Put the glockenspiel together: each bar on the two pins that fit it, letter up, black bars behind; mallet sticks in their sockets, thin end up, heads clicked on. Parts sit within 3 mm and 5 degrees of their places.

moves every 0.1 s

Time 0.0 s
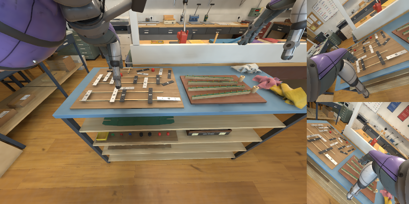C544 R572519323500600500479500598096t515488623i521606624m504606625r487607622e616530276 L476538321500600500521500402096t515512623i521394624m504394625r487393622e416525281 E488544

hold
R500497500e500497500 L500497500
R500490499e501490497 L500490500e501491499
R500485499e502484496 L500484499e501486498
R500486500e502484496 L500486500e501487498
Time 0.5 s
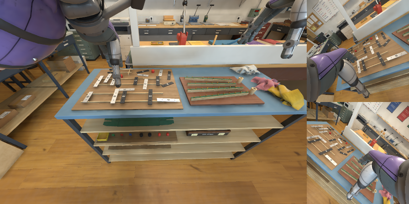C544 R572519323500600500479500598096t515488623i521606624m504606625r487607622e616530276 L475537322500600500521500402096t515512623i521394624m504394625r487393622e416525281 E488544

R500494501
L500499501
Re500501500 Le500501500
hold
hold
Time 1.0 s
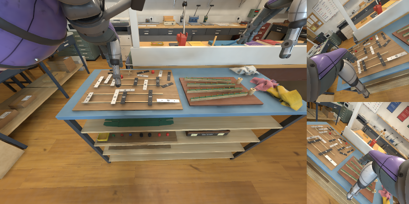C544 R572519324500600500479500598096t515488623i521606624m504606625r487607622e616529276 L475537322500600500521500402096t515512623i521394624m504394625r487393622e416525281 E488544

hold
B505502498
B515506494
B528512489
B539516484
B549520480
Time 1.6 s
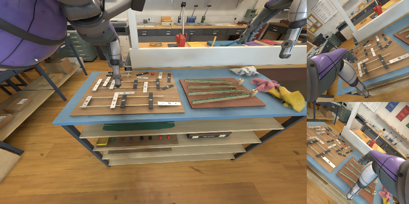C544 R572519324500600500479500598096t515488623i521606624m504606625r487607622e616529276 L475537322500600500521500402096t515512623i521394624m504394625r487393622e416525282 E488544

B557523477
B561525476
B564525475
B564525474
B561524475
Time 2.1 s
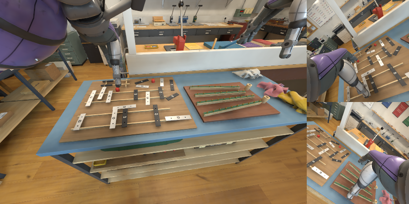C544 R572519324500600500479500598096t515488623i521606624m504606625r487607622e615529278 L475537322500600500521500402096t515512623i521394624m504394625r487393622e415525285 E488544

B555522477
B548519481
B539516485
B526511489
B514506494
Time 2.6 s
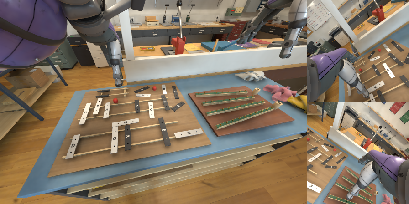C544 R572519324500600500479500598096t515488623i521606624m504606625r487607622e617529275 L475538322500600500521500402096t515512623i521394624m504394625r487393622e417525280 E488544

hold
hold
R501500499
hold
hold
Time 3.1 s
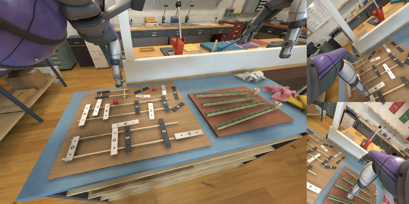C544 R572519324500600500479500598096t515488623i521606624m504606625r487607622e616529276 L475537322500600500521500402096t515512623i521394624m504394625r487393622e416525281 E488544

hold
hold
E501502
E507513
E514528
E518536
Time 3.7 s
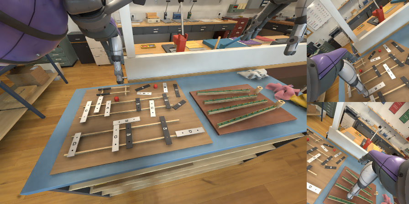C546 R574518323500600500481500598096t515488623i521606624m504606625r487607622e617528274 L477537323500600500519500402096t515512623i521394624m504394625r487393622e417524284 E489546

E514528
hold
hold
hold
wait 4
Ri499500500m500492500r500498500
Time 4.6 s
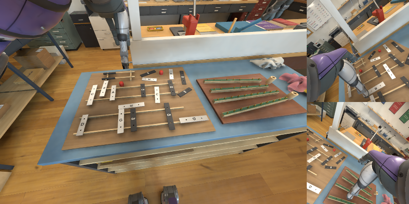C552 R578516320500600500486500599096t515488623i521606624m504606625r487607622e619526269 L482535326500600500514500401096t515512623i521394624m504394625r487393622e420522289 E492552

Ri497500500m500470494r500475500
Ri495500500m501448474r501445484
Ri495500500m502450454r502442458
Rm502472458r502464447
Rr501490466
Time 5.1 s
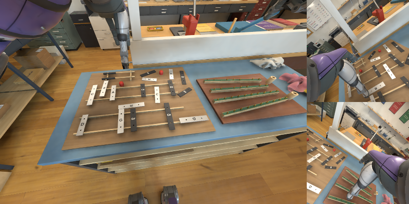C552 R578516320500600500486500599072t515488623i515605624m506545582r489541581e619526269 L482535326500600500514500401096t515512623i521394624m504394625r487393622e420522289 E492552

Rr501499486
Rr501500495
hold
Rt500505502i500489502r500500499 L494500497e491495495
Rt500511502i500483500 L482500492e476490486
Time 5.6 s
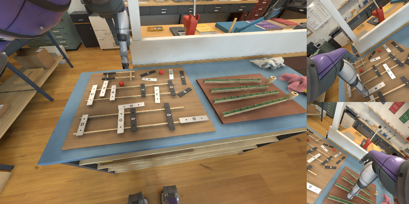C552 R578516320500600500486500599069t515489623i515602624m506544575r490540566e619526269 L481535325500600500514500401096t515512623i521394624m504394625r487393622e419522288 E492552

Rt500511501i500485496 L467500485e463485475
Rt500511500i500489489 L454501479e449482461
Rt500509495i501489484 L445501474e444481447
Rt500510489i501489488 L439501471e443486436
Rt500511483i501490494 L438500470e450499434
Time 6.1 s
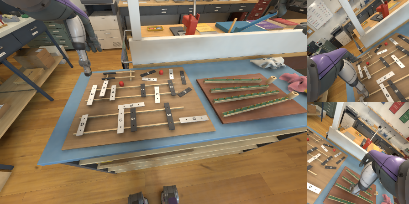C552 R578516320500600500486500599038t516508620i516577609m506544575r490540566e619526269 L458535315500600500514500401096t515512623i521394624m504394625r487393622e394514267 E492552

Rt500510487i501492499 L437500471e458508432
Rt501511493 L438502471
Rt501510498 L437501471
Rt500503498i501495498m500500499r500500499 L437501471
Rt500498499i500499499r500500499 L437501471
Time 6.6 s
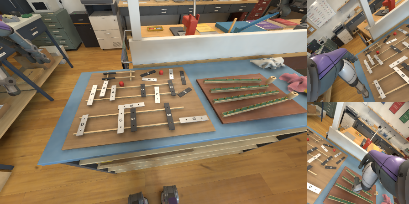C552 R578516320500600500486500599019t517523607i517569608m506544575r490540566e619526269 L430536302500600500513500401096t515512623i521394624m504394625r487393622e378520231 E492552

Rt501500500i500501500r500499500 L437501470
Rt501502500r500500501 L436501470
Rt500502500i500499500 L438501471
Rt500507498i501492498m500500498r500501498 L442501473
Rt500502500i500500501m500500501r500500499 L449501477e509505466
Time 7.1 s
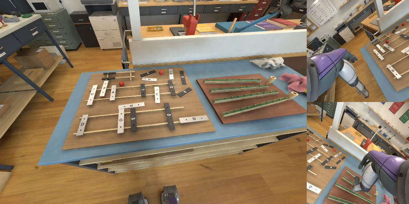C552 R578516320500600500486500599015t517525606i517566607m506544573r490540566e619526269 L395536286500600500514500401096t515512623i521394624m504394625r487393622e379524199 E492552

Rm500500501 L459501481e507506477
Ri499504501r500500501 L474501488
Rr500500501 L489500494
L497500499
hold
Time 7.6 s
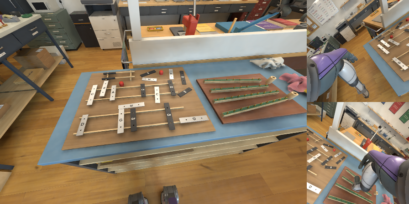C552 R578516320500600500486500599016t517525606i517568608m506544574r490540566e619526269 L383537280500600500514500401096t515512623i521394624m504394625r487393622e381526192 E492552

hold
hold
R498501501500500501500
R495502502499500503500
R490504502498500505500
R486505503497501507500
